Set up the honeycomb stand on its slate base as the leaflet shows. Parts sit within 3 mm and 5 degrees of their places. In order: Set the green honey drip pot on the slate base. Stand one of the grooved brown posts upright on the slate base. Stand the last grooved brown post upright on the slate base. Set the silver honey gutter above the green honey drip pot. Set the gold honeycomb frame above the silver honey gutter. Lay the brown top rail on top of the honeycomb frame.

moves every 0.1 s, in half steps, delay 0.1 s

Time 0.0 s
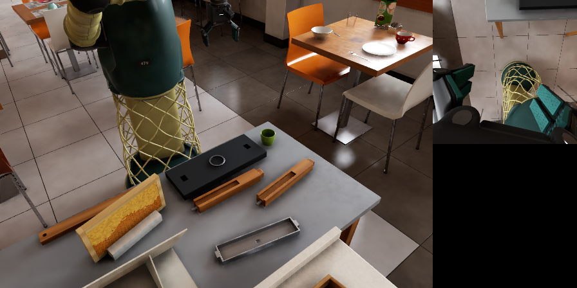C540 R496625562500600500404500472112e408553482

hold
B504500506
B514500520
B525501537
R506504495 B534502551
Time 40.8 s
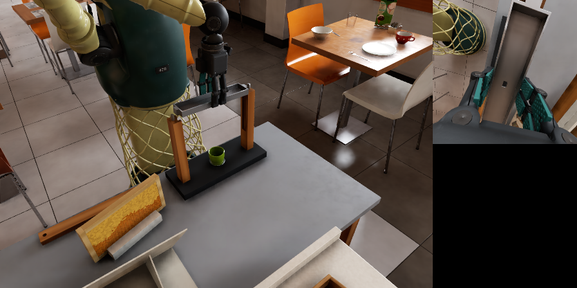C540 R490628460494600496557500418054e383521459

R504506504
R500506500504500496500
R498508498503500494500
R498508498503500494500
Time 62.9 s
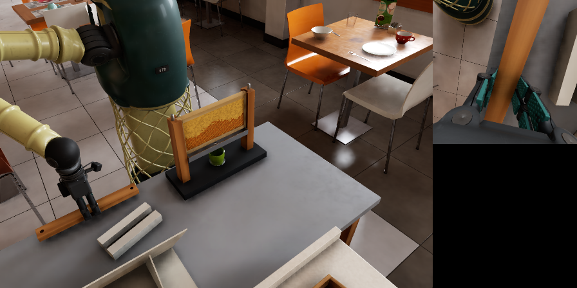C540 R388692407500600500557500418039e294575450

R502476502
R502486500
hold
hold
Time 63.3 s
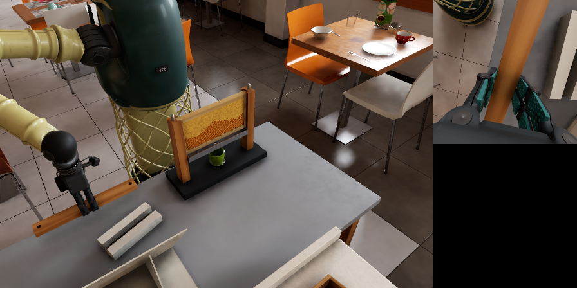C540 R388688407500600500557500418039e292573452

hold
R500470504
R503438506
R509412507
R515400508e490474521
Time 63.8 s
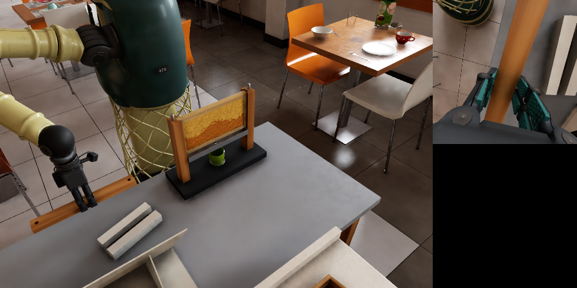C540 R388681408500600500557500418039e290572455

R523396512
R532398517
R540400520
R549402523
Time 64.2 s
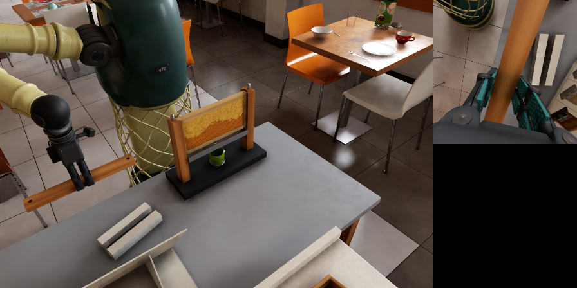C540 R393659410500600500557500418039e289564459

R555406526
R559410528
R564416533e543446506
R568420539e547448505
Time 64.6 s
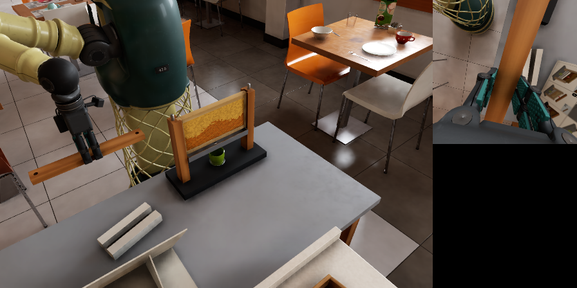C540 R404639416500600500557500418039e297551461

R573424541
R575426540
R579432542
R583438542
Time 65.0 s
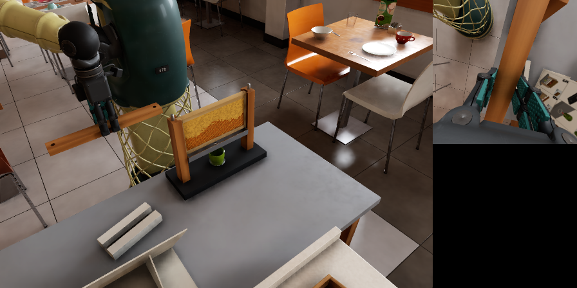C540 R419622425500600500557500418039e309538463

R589446543
R591452545e576454500
R593458546
R595466546
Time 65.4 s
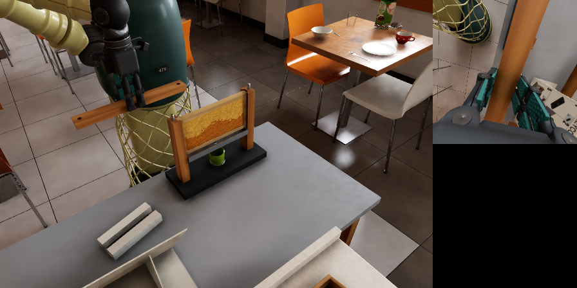C540 R438609434499600500557500418039e325526464

R598472548
R598478548
R598488548
R598500550e591482501
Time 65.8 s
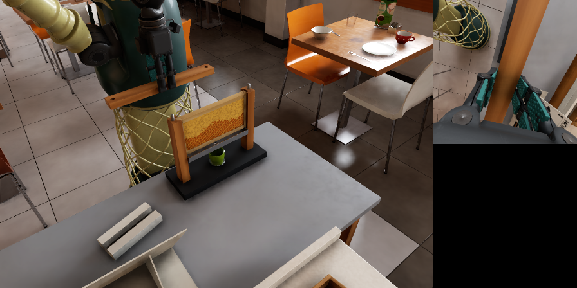C540 R459603445499600500557500418039e345517466

R596516548
R591532547
R579548540
R564560532
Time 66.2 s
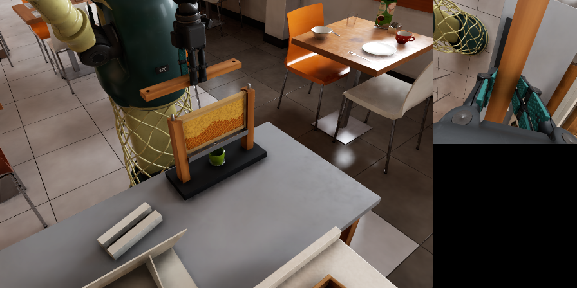C540 R480606455499600500557501418039e366513467

R540560518
R519552508
R506536503
R500520500
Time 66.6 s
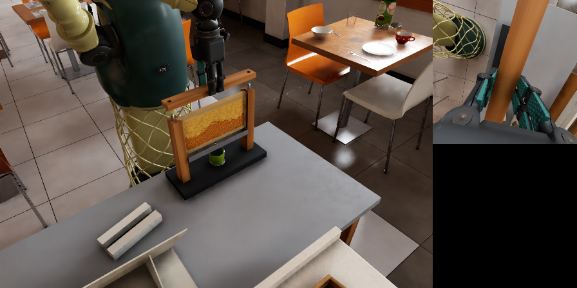C540 R489619460499600500557501418039e379515465

R500508500
hold
hold
R500504500
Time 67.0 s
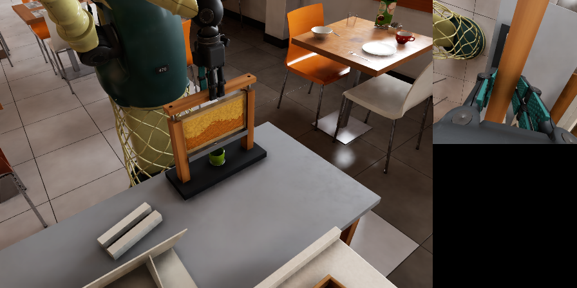C540 R490622460500600500557500418039e380515465

R502510500
R502512500
R502512500
R500510500
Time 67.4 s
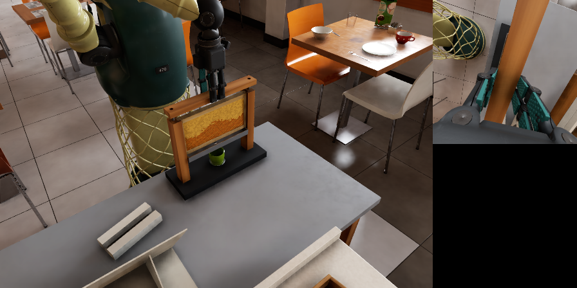C540 R490624460500600500557500418039e381516464

R500510500
hold
hold
hold
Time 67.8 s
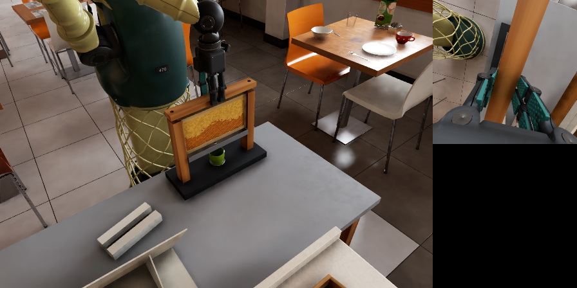C540 R490626460500600500557500418039e381516463

R500504500
R502512500
R502516500
R500514500500500500524
hold
